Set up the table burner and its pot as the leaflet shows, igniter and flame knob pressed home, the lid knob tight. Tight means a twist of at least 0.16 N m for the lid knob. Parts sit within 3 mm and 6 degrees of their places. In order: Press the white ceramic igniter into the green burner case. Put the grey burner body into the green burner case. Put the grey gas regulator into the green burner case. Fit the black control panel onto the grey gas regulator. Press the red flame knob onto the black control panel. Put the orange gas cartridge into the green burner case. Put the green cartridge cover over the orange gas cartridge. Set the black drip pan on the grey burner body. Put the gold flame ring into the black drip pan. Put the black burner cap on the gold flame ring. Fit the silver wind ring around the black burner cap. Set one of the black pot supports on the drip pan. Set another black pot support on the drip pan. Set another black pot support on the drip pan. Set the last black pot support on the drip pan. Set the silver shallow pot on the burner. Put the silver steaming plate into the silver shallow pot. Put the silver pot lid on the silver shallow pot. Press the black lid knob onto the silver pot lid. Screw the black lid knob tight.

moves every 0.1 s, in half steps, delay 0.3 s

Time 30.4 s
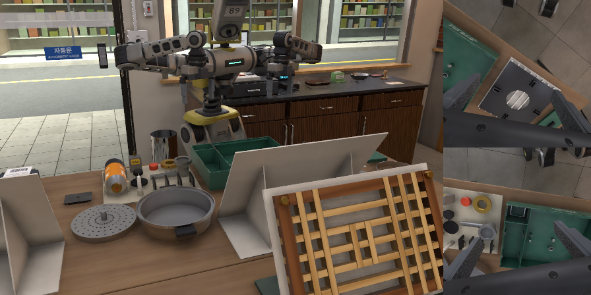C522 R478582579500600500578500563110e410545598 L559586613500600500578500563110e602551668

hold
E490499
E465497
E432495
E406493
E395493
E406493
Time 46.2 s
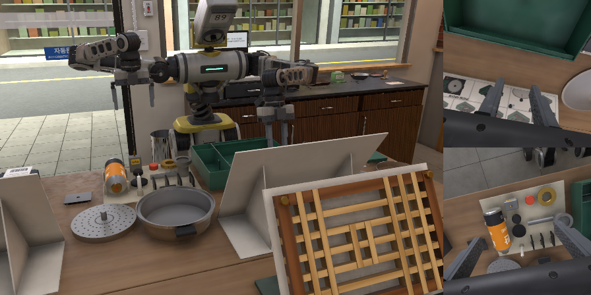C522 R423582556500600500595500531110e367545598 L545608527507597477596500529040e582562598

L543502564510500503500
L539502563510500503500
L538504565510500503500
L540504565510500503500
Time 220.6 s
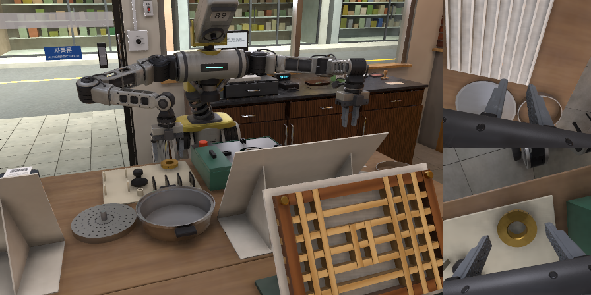C522 R449634565500600500596500530085e379571578 L619607574500600499596500529030e613563646

R500512500
R500510500
R502510501
R500512500
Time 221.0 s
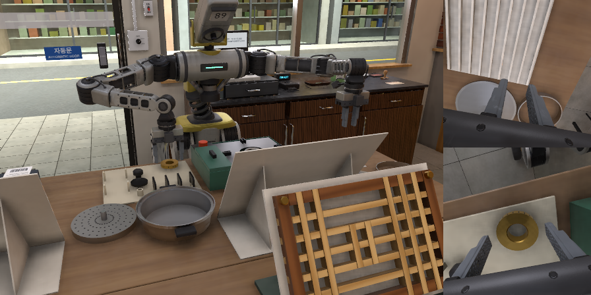C522 R449637565500600500596500530085e379572578 L619607574500600499596500529030e613563646

R498512499
R498510499
R500504500
hold
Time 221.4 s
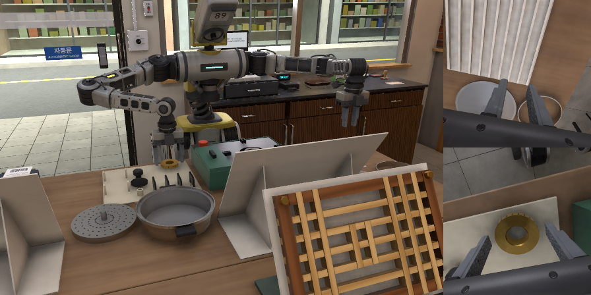C522 R449639565500600500595500530085e379573578 L619607574500600499596500529030e613563646

hold
R500500500500500500494
hold
R500500500500500500494
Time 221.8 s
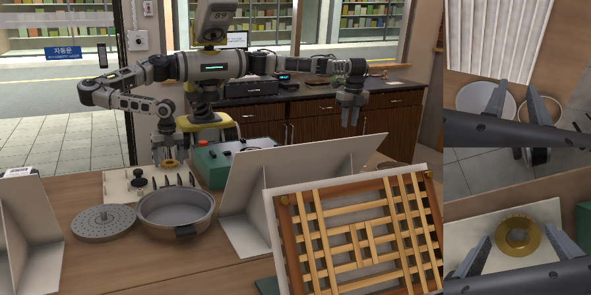C522 R449641565500600500596500530085e379573579 L619607574500600499596500529030e613563646

R500500500500500500494
R500500500500500500494
R500500500500500500494
R500500500500500500494
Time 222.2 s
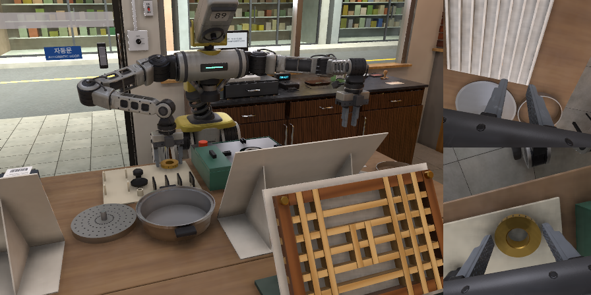C522 R449641565500600500596500530073e379573578 L619607574500600499596500529030e613563646

R500500500500500500494
hold
R500500500500500500494
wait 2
R500486500 Le501508498
R500468500
R500446500
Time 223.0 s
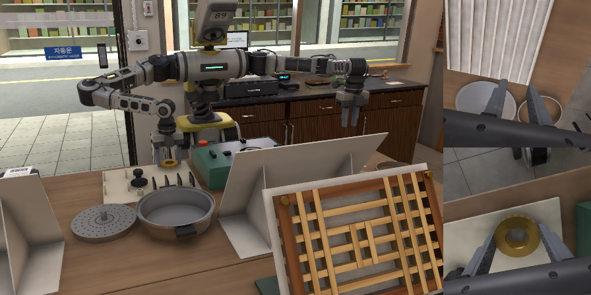C522 R449641565500600500596500530067e379573578 L619607574500600499596500529030e613563646

R501430498
R502422501
R503418503
R510426503
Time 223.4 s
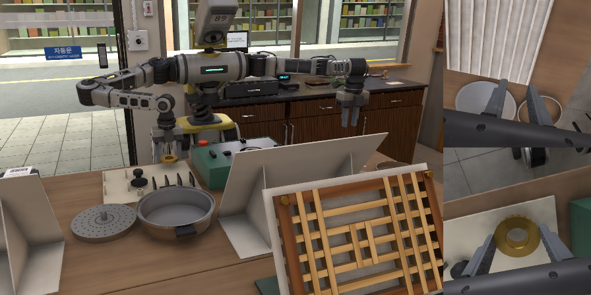C522 R449634565500600500595500530067e378573579 L619607574500600499596500529030e613564645

R521438498e521480475
R543458497
R564476497
R578492498
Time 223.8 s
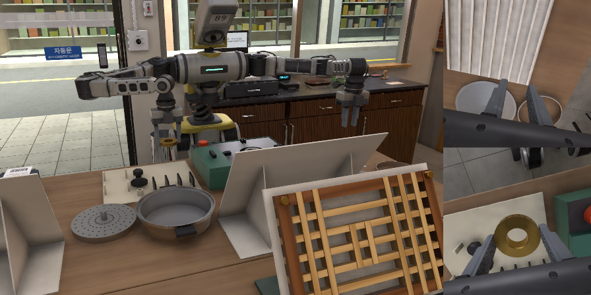C522 R450617565500600500596500530067e379568577 L619607574500600499596500529030e613564645

R585498496
R585500496
R585500496
R588498495e585496464
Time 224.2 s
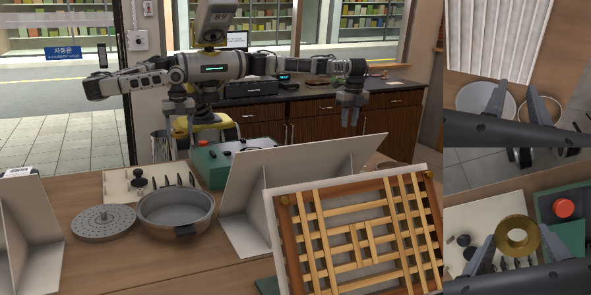C522 R462611564500600500595500530067e391567566 L619607574500600499596500529030e613563646

R590498493 Le500506500
R590502495
R587506498
R587502498
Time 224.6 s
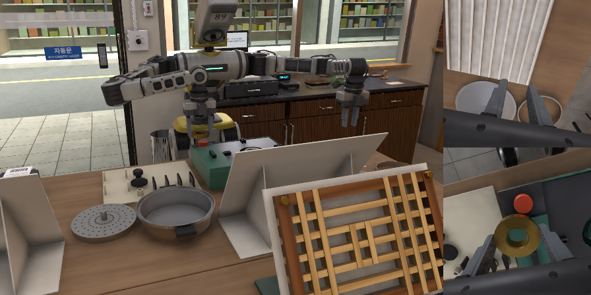C522 R481611563500600500596500530067e411568556 L619607574500600499596500529030e613563646

R587498498
R585496498
R582496499
R584502500
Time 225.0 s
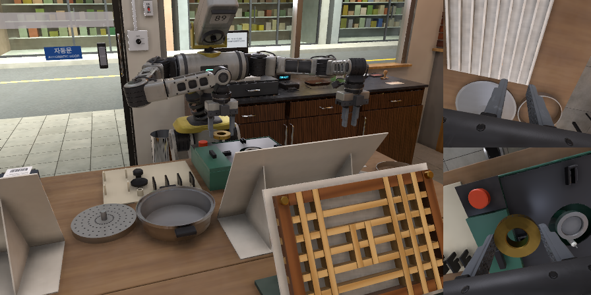C522 R501612563499600500596500530067e431569552 L619607574500600499596500529030e613564645

R582510499
R555520499
R526528498
R509528499
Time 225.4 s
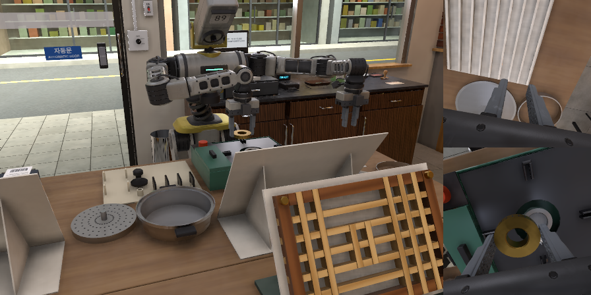C522 R519611562499600500596500530067e449567554 L619607574500600499596500529030e613564645

R505522497
R501512498
hold
hold
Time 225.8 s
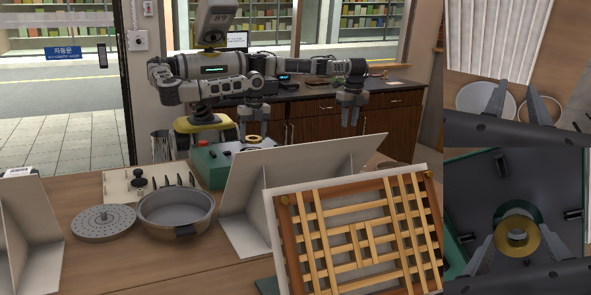C522 R528617562500600500596500530067e456569556 L619607574500600499596500529030e613564645

hold
R500500500
R500504500
R498506499
R499506497
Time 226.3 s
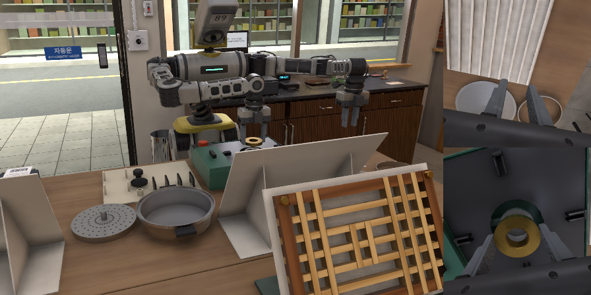C522 R528618562500600500596500530067e456570556 L619607574500600499596500529030e613564645

R501506498498500499500
R500506500
R499506502
R500504500
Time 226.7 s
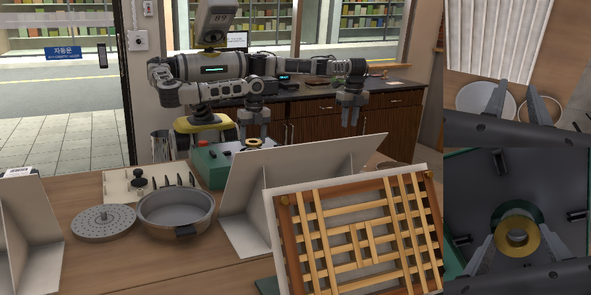C522 R528620561500600500596500530067e456571556 L619607574500600499596500529030e613564645

R500504500
R500506500
R499506502
R500506500
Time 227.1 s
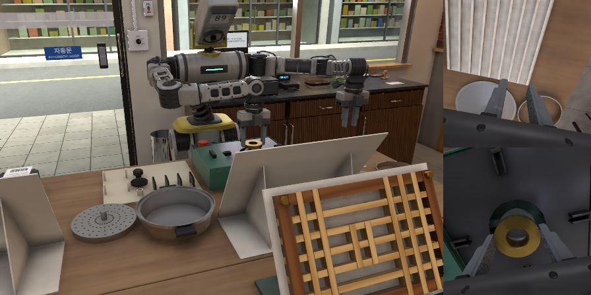C522 R528621562500600499596500530067e456571556 L619607574500600499596500529030e613564645

R501506498
R501506498
R502506501
R499506502
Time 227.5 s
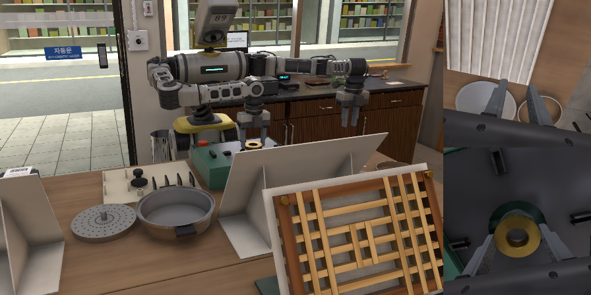C522 R528622562500600499596500530067e456572556 L619607574500600499596500529030e613564645

R497506501
R498506499
R498506499
R500504500
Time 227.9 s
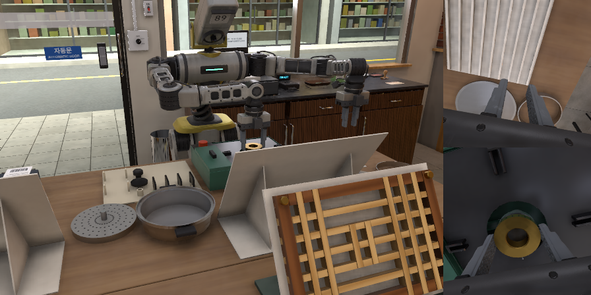C522 R528624562500600499596500530067e456573556 L619607574500600499596500529030e613564645

R501504498
R501506498
R500506500
R500506500
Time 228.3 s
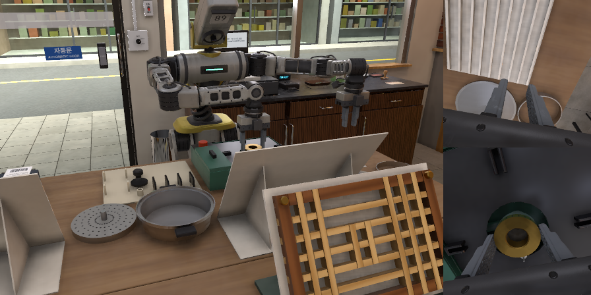C522 R527625562500600499596500530067e455573556 L619607574500600499596500529030e613564645

R500510500
R500500500
hold
hold
hold
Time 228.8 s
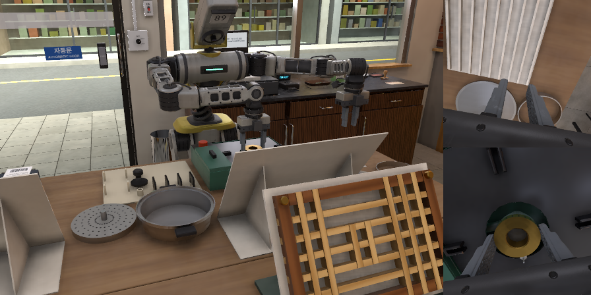C522 R527626562500600499596500530067e456574556 L619607574500600499596500529030e613564645

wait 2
R502500501500500500514
R502500501500500500510
R500500500
hold
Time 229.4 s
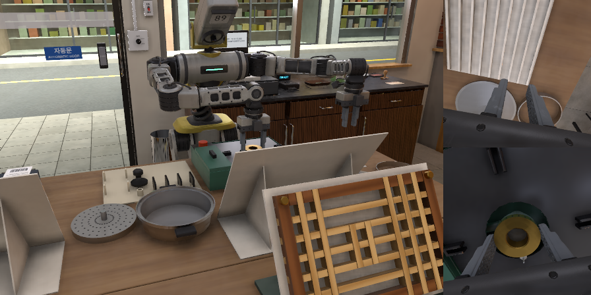C522 R527626562500600499596500530068e455574556 L619607574500600499596500529030e613564645

hold
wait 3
R502486501
R502470501502498501500
R501452498
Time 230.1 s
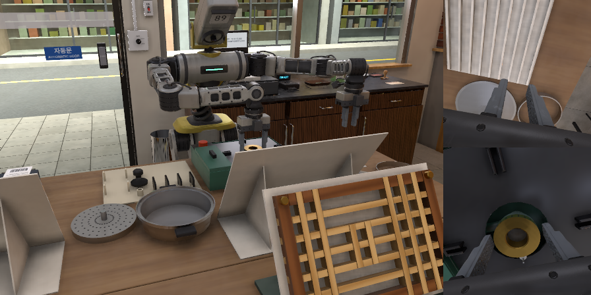C522 R528626562500600499596500530077e456574556 L619607574500600499596500529030e613564645

R493444496
R472448489
R449462484500502500500
R428482475
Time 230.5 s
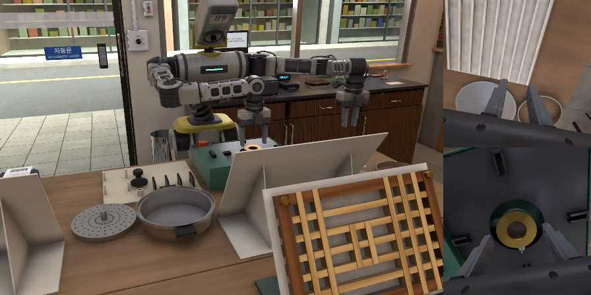C522 R528618561500600500595500531077e456571556 L619607574500600499596500529030e613564645

R415498471502502501496
R414502468
R417502469499502502500
R417504471499504502500
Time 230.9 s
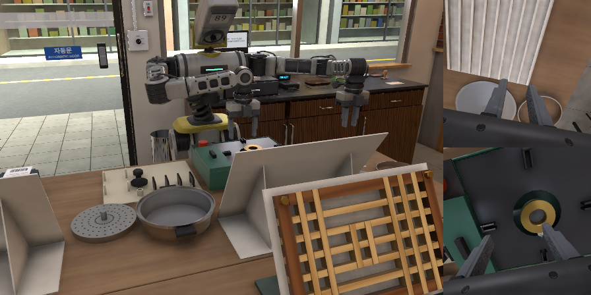C522 R515611557500600500596500530077e446567553 L619607574500600499596500529030e613564645

R414504473
R412502472
R415498471500502500500
R414498473
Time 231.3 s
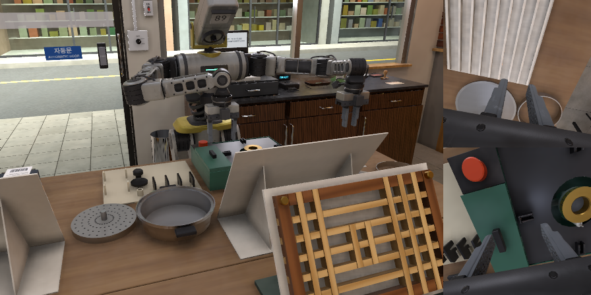C522 R499612551500600500596500528073e428568552 L619607574500600499596500529030e613564645

R416498475499502502500
R414498473501502503500
R415496471502502501500
R415498471500504500500
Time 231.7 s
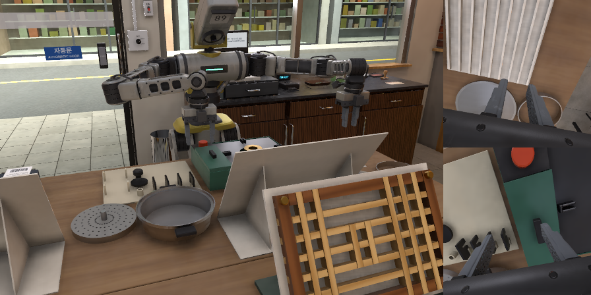C522 R480612545500600500596500527073e409568557 L619607574500600499596500529030e613564645

R414500473
R414500473
R413500470500502500500
R415500471
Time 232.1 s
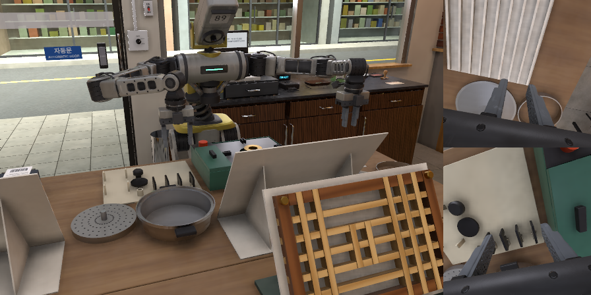C522 R459611538500600500597500524073e394567564 L619607574500600499596500529030e613564645

R416502473499502502500
R426512476499502502500
R439526480
R460548487500502500500
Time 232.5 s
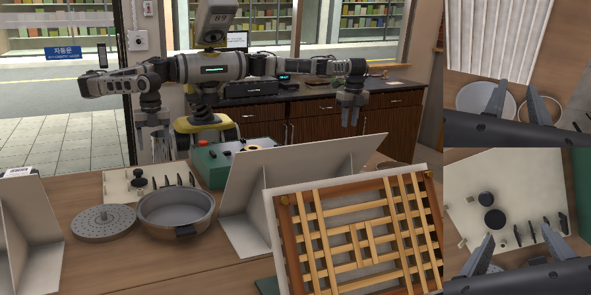C522 R442611533500600500597499523073e383566573 L619607574500600499596500529030e613564645

R480566491
R492568493
R497560497
R500544500
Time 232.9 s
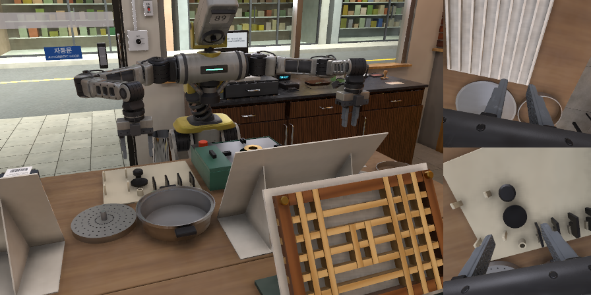C522 R428619528500600500598500522073e377567579 L619607574500600499596500529030e613564645

R500528500
R500514500
hold
R500500500
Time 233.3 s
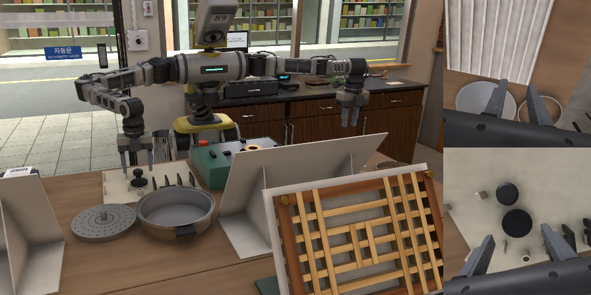C522 R428630528500600500598500522073e377570579 L619607574500600499596500529030e613564645

hold
R500500500
R500504500
R500510500
R499512502
R500512500
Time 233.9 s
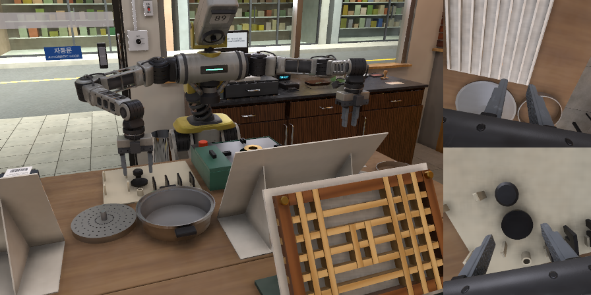C522 R428632528500600500598500522073e378570579 L619607574500600499596500529030e613564645

R500510500
R500510500
R500512500500502500500
R501512498
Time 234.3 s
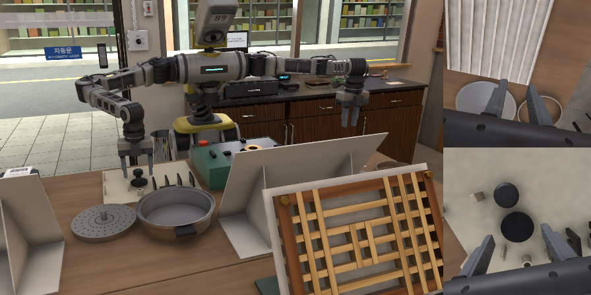C522 R428634528500600500598500522073e378571579 L619607574500600499596500529030e613564645

R501512498
R500510500
R499510502
R500510500
